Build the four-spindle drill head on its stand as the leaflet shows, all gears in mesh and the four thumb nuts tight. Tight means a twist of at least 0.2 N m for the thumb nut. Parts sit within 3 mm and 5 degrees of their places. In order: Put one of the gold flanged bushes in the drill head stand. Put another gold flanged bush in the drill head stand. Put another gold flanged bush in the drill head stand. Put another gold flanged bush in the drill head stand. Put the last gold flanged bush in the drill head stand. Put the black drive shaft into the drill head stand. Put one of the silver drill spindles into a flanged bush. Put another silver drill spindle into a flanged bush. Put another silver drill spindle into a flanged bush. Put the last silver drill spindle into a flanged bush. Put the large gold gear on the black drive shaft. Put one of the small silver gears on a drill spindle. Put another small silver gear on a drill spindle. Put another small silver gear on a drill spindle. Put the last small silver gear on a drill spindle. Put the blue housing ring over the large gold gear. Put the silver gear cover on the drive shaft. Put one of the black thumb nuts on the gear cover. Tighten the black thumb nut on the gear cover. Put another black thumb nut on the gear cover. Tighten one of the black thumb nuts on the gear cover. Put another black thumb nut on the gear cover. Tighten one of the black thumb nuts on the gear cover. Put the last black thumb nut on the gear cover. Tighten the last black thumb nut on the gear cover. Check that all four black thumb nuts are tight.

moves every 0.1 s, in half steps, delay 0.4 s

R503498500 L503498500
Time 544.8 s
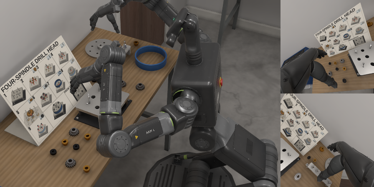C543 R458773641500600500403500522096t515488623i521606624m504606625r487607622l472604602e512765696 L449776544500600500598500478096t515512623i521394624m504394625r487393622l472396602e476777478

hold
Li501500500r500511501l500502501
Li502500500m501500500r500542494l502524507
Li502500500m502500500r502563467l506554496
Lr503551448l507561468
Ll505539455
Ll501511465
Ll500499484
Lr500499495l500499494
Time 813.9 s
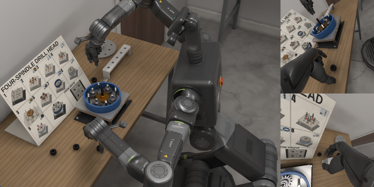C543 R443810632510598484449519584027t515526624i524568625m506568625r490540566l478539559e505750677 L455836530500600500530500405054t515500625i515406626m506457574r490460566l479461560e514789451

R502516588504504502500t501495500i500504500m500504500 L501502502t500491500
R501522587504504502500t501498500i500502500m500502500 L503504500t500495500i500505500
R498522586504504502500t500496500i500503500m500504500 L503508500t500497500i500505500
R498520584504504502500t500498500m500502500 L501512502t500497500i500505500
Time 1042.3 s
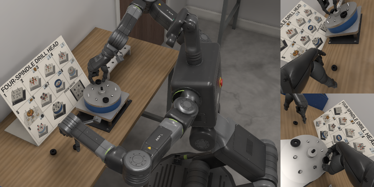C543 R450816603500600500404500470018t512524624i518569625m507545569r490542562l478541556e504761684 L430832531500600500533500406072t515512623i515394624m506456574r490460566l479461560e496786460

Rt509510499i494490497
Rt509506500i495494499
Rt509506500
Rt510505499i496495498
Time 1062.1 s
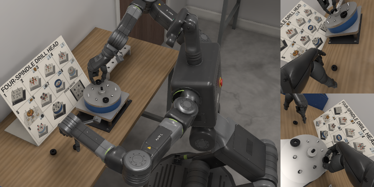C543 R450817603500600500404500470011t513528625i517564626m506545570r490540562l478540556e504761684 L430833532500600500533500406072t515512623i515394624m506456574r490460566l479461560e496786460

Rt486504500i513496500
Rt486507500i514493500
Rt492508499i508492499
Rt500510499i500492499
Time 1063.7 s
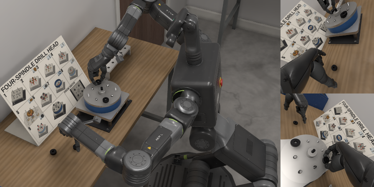C543 R450817603500600499404500470008t505530625i523561625m506545570r490540562l478540556e503761684 L430833531500600500533500406072t515512623i515394624m506456574r490460566l479461560e496786460

Rt503496500i499505500
Rt500496500i500505500
Rt494498500i506502500
Rt487502500i511498500
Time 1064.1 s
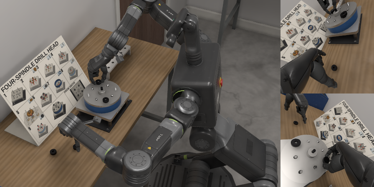C543 R450817603500600499405500470011t513528625i516564626m506545570r490540562l478540556e503761684 L430833531500600500533500406072t515512623i515394624m506456574r490460566l479461560e496786460

Rt485506500i514494500 L503498500
Rt489508500i510492500
Rt497509499i503492499
Rt505511499i497491498
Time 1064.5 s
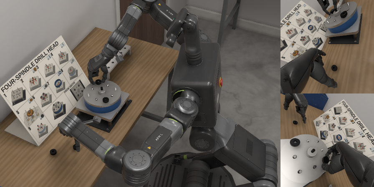C543 R450817603500600500404500471018t514524625i517568626m506545570r490540562l478540556e504761684 L430833532500600500533500406072t515512623i515394624m506456574r490460566l479461560e496786460

Rt508511499i494490498
Rt509507500i495493499
Rt509506500i496494499
Rt509505499i495495497
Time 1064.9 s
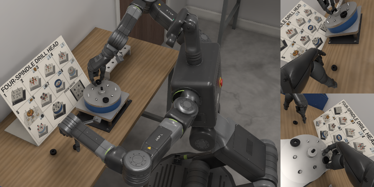C543 R450817603500600500404500471006t499531625i531561626m506545570r490540562l478540556e504761684 L430833532500600500533500406072t515512623i515394624m506456574r490460566l479461560e496786460

Rt511505499i495495497
Rt512506498i494496497
Rt513506499i493495498
Rt514507499i493495498
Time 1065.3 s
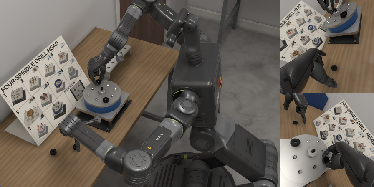C543 R450817603500600500404500470003t501533625i528558626m506545570r490540562l478540556e504761684 L430833532500600500533500406072t515512623i515394624m506456574r490460566l479461560e496786460

Rt514508498i494494498
hold
Rt507499500i497503500
Rt505496500i498506500
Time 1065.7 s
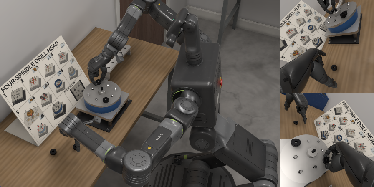C543 R450817602500600499405500470009t505529625i521561626m506545570r490540562l478540556e503761684 L430833531500600500533500406072t515512623i515394624m506456574r490460566l479461560e496786460

Rt503496500i498506500
Rt497498500i503503500
Rt490501500i509500500
Rt485505500i514495500
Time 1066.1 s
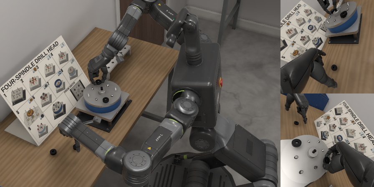C543 R450817603500600500405500470013t513527625i516565626m506545570r490540562l478540556e503762684 L430833531500600500533500406072t515512623i515394624m506456574r490460566l479461560e496786460

Rt486508500i513493500
Rt494508500i507492500
Rt503510500i499491499
Rt508511499i494489498
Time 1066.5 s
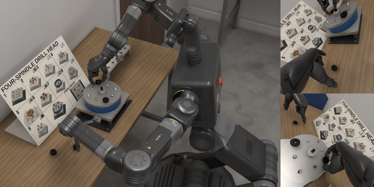C543 R450817603500600500404500471017t508525625i522568626m506545570r490540562l478540556e504761684 L430833532500600500533500406072t515512623i515394624m506456574r490460566l479461560e496786460

Rt510507500i494492498
hold
Rt509506499i495495497
Rt510506499
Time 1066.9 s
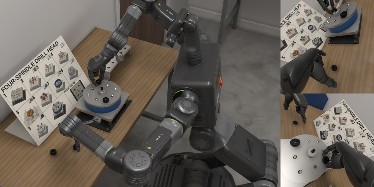C543 R450817603500600500404500471003t500533625i530558625m506545570r490540562l478540556e503761684 L430833532500600500533500406072t515512623i515394624m506456574r490460566l479461560e496786460

Rt511506498i494495497
Rt513506499i494495498
Rt513506498i493495498
Rt514507498i494494498
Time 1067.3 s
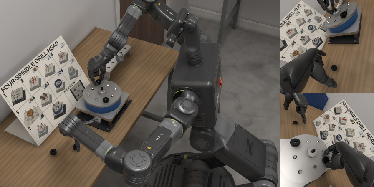C543 R450817603500600500404500470004t501533625i527559625m506545570r490540562l478540556e504761684 L430833532500600500533500406072t515512623i515394624m506456574r490460566l479461560e496786460

Rt514508498i495493498
Rt511509499
Rt510505499i499496498
Rt508498500i499502499
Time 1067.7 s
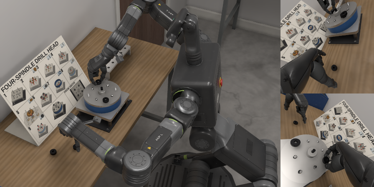C543 R450817603500600499405500470009t504530624i520562626m506545570r490540562l478540556e503761684 L430833531500600500533500406072t515512623i515394624m506456574r490460566l479461560e496786460

Rt507494501i499506500
hold
hold
hold
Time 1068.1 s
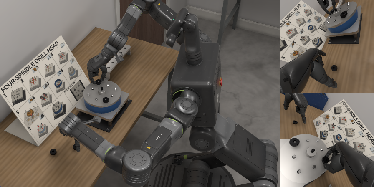C543 R449817604500600500404500470011t508529624i516564626m506545570r490540562l478540556e504762685 L430833532500600500533500406072t515512623i515394624m506456574r490460566l479461560e496786460

hold
hold
Rm500500502r500500502l500500502
Rr499501503
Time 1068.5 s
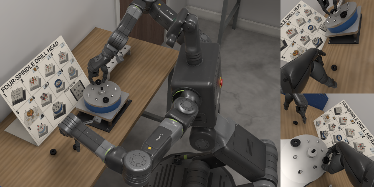C543 R450817603500600500404500470019t515523625i515569626m506545570r490540562l478540556e503761684 L430833531500600500533500406072t515512623i515394624m506456574r490460566l479461560e496786460

Rt501502499i500499499m500500502
Rt501499499i500502499m500500502r500500502l500500501
Ri500502500
Rm500499501
R503500500t500499500m500499501r500499501l501499501
Rl501499502
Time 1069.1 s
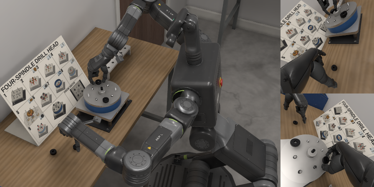C543 R450817603500600500404500471018t515524624i515569625m506545572r490541565l478540558e503761684 L430833532500600500533500406072t515512623i515394624m506456574r490460566l479461560e496786460

Rm500499501l500499501
R503500503l500500501
hold
R504500502
R503500500
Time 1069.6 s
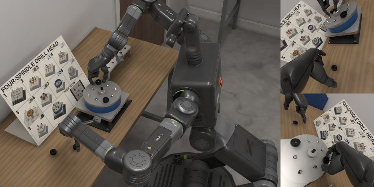C543 R450817603500600500404500471021t515522624i515572626m506544574r490540566l479539559e503761684 L430833532500600500533500406072t515512623i515394624m506456574r490460566l479461560e496786460

hold
R501502502
hold
hold
R503504500500500500500
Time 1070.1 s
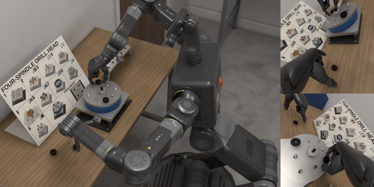C543 R450818603500600500404500471020t515522624i516572626m506543574r490540566l478539560e503762684 L430833532500600500533500406072t515512623i515394624m506456574r490460566l479461560e496786460

hold
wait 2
R504502502
R504500502
R503498500
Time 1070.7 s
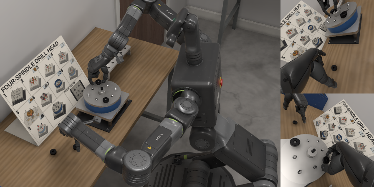C543 R450818603499600499404499471020t515522624i515572626m507543574r490540566l478539560e503762684 L430833532500600500533500406072t515512623i515394624m506456574r490460566l479461560e496786460

R503496500
R503494500
hold
R503494503
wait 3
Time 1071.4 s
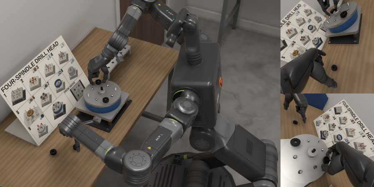C543 R450817603500600500404500471020t515522624i515572626m506543574r490540566l478539560e503762684 L430833531500600500533500406072t515512623i515394624m506456574r490460566l479461560e496786460

Rt500504500i500495500
hold
Rt500504500i500494500
Rt500503500i500494500
Rt499503500i500494500
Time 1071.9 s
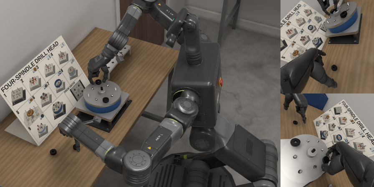C543 R450817603500600500404500471020t515522624i515572626m506543574r490540566l479539560e504762684 L430833532500600500533500406072t515512623i515394624m506456574r490460566l479461560e496786460

Rt500503500i500499499
Ri501495498l500500499
Rt500507498i501490497m500500498r500501498l500500498
Rt501512497i502485496m500500497r500500497l501500497
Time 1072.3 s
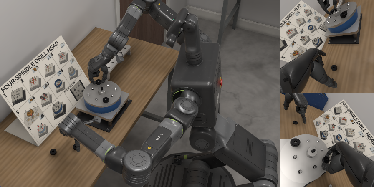C543 R450817603500600500404500471013t515527624i515565626m506543574r490540566l479539560e504761684 L430833532500600500533500406072t515512623i515394624m506456574r490460566l479461560e496786460

Rm500500497r500500497
Rm500500497r500500497l501501497
Rm500500497r500500497
Rm500500497r500500497l500500498
Rm500500497r500500497l500500498
hold
Rm500500497r500501497l500501498
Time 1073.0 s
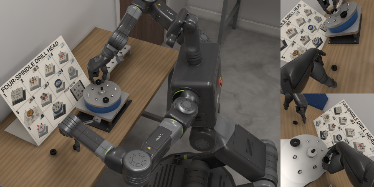C543 R450817603500600500404500471011t515528624i515564625m506543571r490540563l479540557e504762684 L430833532500600500533500406072t515512623i515394624m506456574r490460566l479461560e496786460

R501498502
Rm500500497l500501498
hold
Rm500501498r500501499
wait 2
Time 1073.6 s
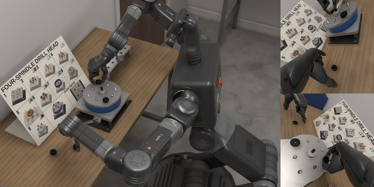C543 R450817603500600500404500471011t515527624i515564625m507544565r490541558l479541552e503762684 L430833532500600500533500406072t515512623i515394624m506456574r490460566l479461560e496786460

Rr499501499
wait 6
R503498500500506500500
R503498500500518500500
R503498500500528500500
R504498502500532500500
R503498503500532500500
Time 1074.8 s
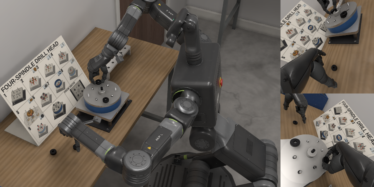C543 R450817603500600500404500471011t515527624i515563625m507545563r490542556l478541551e503762684 L430833532500600500533500406072t515512623i515394624m506456574r490460566l479461560e496786460

R503498503500532500500t503510497i501488496r500501500
R503498503500532500500t504512497i501487496
R503498503500532500500
R503498503500532500500
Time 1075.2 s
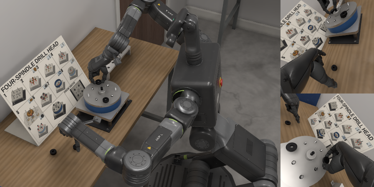C543 R450817603500600499401500487011t513528624i516564625m507545563r490542556l478541551e502759681 L430833531500600500533500406072t515512623i515394624m506456574r490460566l479461560e496786460

R503498503502534499500
R501498504502534499500
R503498503500534500500t506512497
R505498503500488500500
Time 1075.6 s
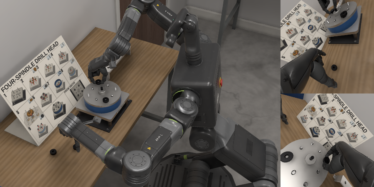C543 R449817602500600499400500510011t513528624i516563625m507545563r490543556l478541551e500757676 L430833531500600500533500406072t515512623i515394624m506456574r490460566l479461560e496786460

hold
Rt501508498m500501500
R504498505
hold
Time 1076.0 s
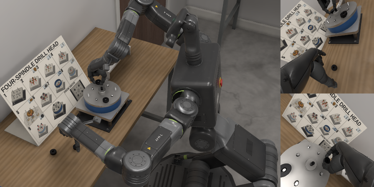C543 R449817602500600499405500532009t515529624i516562625m507544563r490543556l478541551e498755670 L430833531500600500533500406072t515512623i515394624m506456574r490460566l479461560e496786460

R504498502500500500500t499504499i501494499
Rt501500500i500501500m500499500
Rt501499500
Rt501498500i500501500
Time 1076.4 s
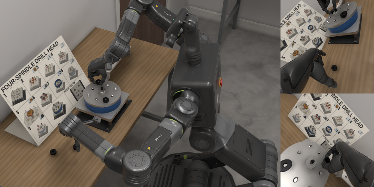C543 R449817602500600499402500522009t518530624i515562625m507545563r490543556l478541551e499756672 L430833532500600500533500406072t515512623i515394624m506456574r490460566l479461560e496786460

Rt500498500i500502500
Rt500497500i500502500
Rt500498500i500502500
Rt500499500
Rt499500500i499502500m500500502r500499501l500499501
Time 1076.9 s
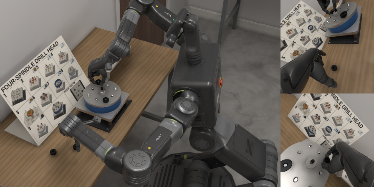C543 R449817602500600499403500522012t518528624i516565625m507544563r490543556l478541551e499756672 L430833532500600500533500406072t515512623i515394624m506456574r490460566l479461560e496786460

Rt498499501m500499506r500498504l500499504
Ri500502500m500499508r500499503l500499503
Rt498498500r500499506l501499506
Ri500501500m499501504r500499505
Rt499499500m499500502r500499505
Rm500500502r500500502l500500502
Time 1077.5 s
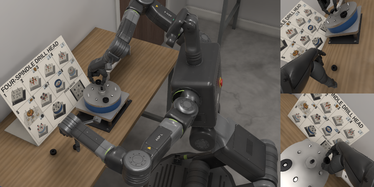C543 R449817602500600499402500522015t517526624i515568625m507543567r490541559l478540554e499756672 L430833532500600500533500406072t515512623i515394624m506456574r490460566l479461560e496786460

Rm500500502r500500502
Rm500500502
hold
hold
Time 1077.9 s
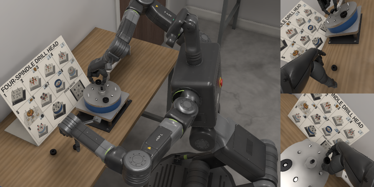C543 R449817602500600499402500522017t516524624i515570626m506543572r490540565l479540559e498756672 L430833532500600500533500406072t515512623i515394624m506456574r490460566l479461560e496786460

R501498502500490500500
R503498503500472500500
R502498506498458501500
R502498506498452501500
R502498506500452500500
R504498505500452500500
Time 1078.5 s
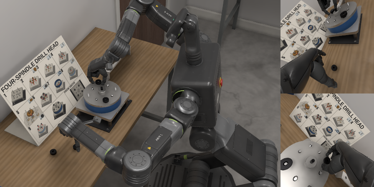C543 R449817602500600499401500517017t515524624i515570626m506543574r490540566l479540560e499756673 L430833531500600500533500406072t515512623i515394624m506456574r490460566l479461560e496786460

R503496503498464501500
R503496503498482501500
hold
hold
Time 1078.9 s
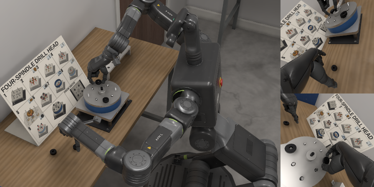C543 R449817603501600499401500483017t515524624i515570626m506543574r490540566l479540560e501761681 L430833532500600500533500406072t515512623i515394624m506456574r490460566l479461560e496786460

R501498502500500500500
R503498503
hold
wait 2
Rt500505500i500494500
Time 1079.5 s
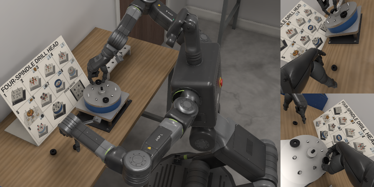C543 R449817603500600499404500471017t515524625i515570626m506543574r490540566l479540560e503763685 L430833531500600500533500406072t515512623i515394624m506456574r490460566l479461560e496786460

hold
Rt499505500i500494500
Rt499500500i501494500
Rt500504499i500496499
Rt501509498i501492498m500500499r500500498l500500499
Rt501514496i502488495m500500497r500500497l500500497
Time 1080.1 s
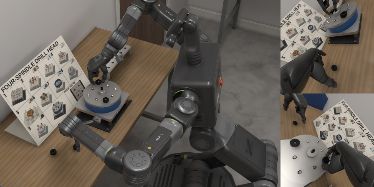C543 R450817603500600499404500471013t515526625i515566626m506543574r490540566l479540560e503763685 L430833532500600500533500406072t515512623i515394624m506456574r490460566l479461560e496786460

Rt501515496i502487496l501500497
Rt501515496i502487496m500500497r500500497
Rm500500497r500500497l501501498
Rm500500497l500500498
Rm500500497r500500497l500500498
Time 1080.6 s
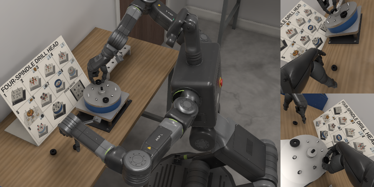C543 R450817603500600499404500471011t515527624i516563625m506543572r490540564l479540558e503763685 L430833532500600500533500406072t515512623i515394624m506456574r490460566l479461560e496786460

Rm500500497l500500498
Rm500500497r500501497l500501498
hold
Rm500500497r500501498l500501498
hold
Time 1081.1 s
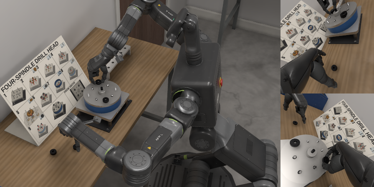C543 R450817603500600499404500471011t515527624i516563625m506543568r490540560l479540555e503763685 L430833532500600500533500406072t515512623i515394624m506456574r490460566l479461560e496786460

hold
Rm500502499r500501499l500501499
hold
hold
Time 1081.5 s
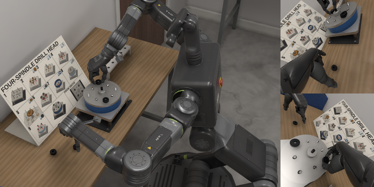C543 R450817603500600499404500471011t515527624i516563625m506543563r490541557l478541552e503763685 L430833532500600500533500406072t515512623i515394624m506456574r490460566l479461560e496786460

Rr499501499
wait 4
R501498502500504500500
R501498502500512500500
R501498502500516500500
R503498500500518500500
R501498502500520500500
R501498502500520500500
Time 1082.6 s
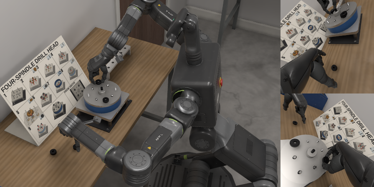C543 R450817603500600499404500472012t515527624i516563625m506545563r489543556l478542551e503763685 L430833532500600500533500406072t515512623i515394624m506456574r490460566l479461560e496786460

R503498503500518500500
R503498503500518500500t504515496r500501500
R503498503500520500500
R503498503500520500500
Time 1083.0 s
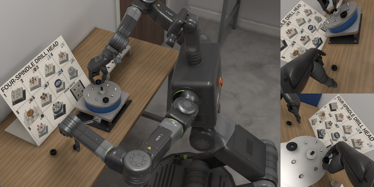C543 R450817603500600499401500484012t513527624i516563625m506545563r489543556l478542551e502761682 L430833531500600500533500406072t515512623i515394624m506456574r490460566l479461560e496786460

R504498502500520500500t505514497
R504498502500520500500
R503498503500520500500
R503498503500520500500
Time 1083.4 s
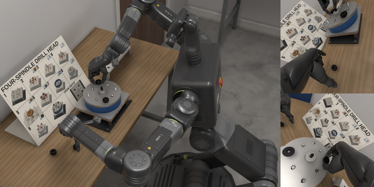C543 R450817603500600498400500498012t513528624i516563625m506545563r490543556l478542551e501760680 L430833531500600500533500406072t515512623i515394624m506456574r490460566l479461560e496786460

R501498502501520502500t507514496
R501498502502516499500
R503498503
R504498505500502500500
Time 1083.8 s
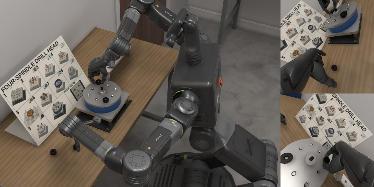C543 R449817602500600498401500511011t513528624i516563625m506545563r490543556l478542551e500758676 L430833531500600500533500406072t515512623i515394624m506456574r490460566l479461560e496786460

Rt500511497
hold
Rt500505499i500494498e485536505
Rt501500500i500499500e482546507
